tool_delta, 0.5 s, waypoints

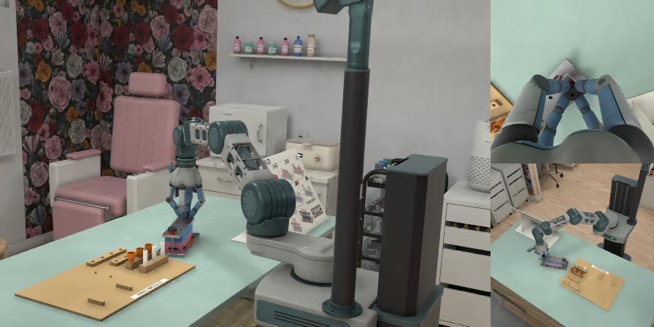R -186 582 2014, 0 100 0, 99 0 -13, 20, tips 0 -19 156, 20 0 157, 0 20 157, -19 0 157. Base. Camera 1522, 1 20 98, 100 -3 0

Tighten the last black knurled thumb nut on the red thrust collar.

R501498500501500576485t500512494i480499489m500480489r520499489 B500500500
